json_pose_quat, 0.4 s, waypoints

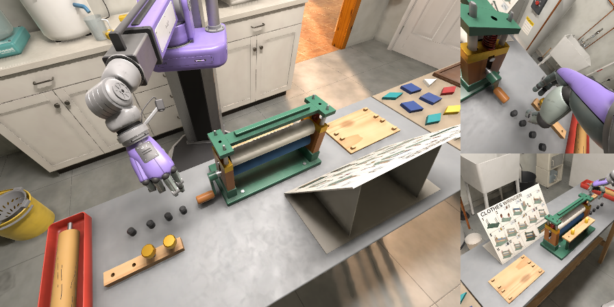R 707 70 156, 0 0 -100, 78 62 0, 42, tips 15 19 122, 24 76 123, 6 76 123, -9 31 78, -18 32 70. Base. Camera 991 240 586, -65 -4 -76, 2 100 -7
{"arm": {"position": [0.707, 0.070, 0.156], "rotation": [0.001, -0.435, -0.900, -0.001], "gripper": 0.042, "thumb": [0.015, 0.019, 0.122], "index": [0.024, 0.076, 0.123], "middle": [0.006, 0.076, 0.123], "ring": [-0.009, 0.031, 0.078], "little": [-0.018, 0.032, 0.070]}, "base": [0.000, 0.000, 0.000]}

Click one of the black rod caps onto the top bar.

{"arm": {"position": [0.710, 0.061, 0.020], "rotation": [-0.001, -0.436, -0.900, 0.000], "ring": [-0.009, 0.031, 0.077], "little": [-0.017, 0.032, 0.070]}}
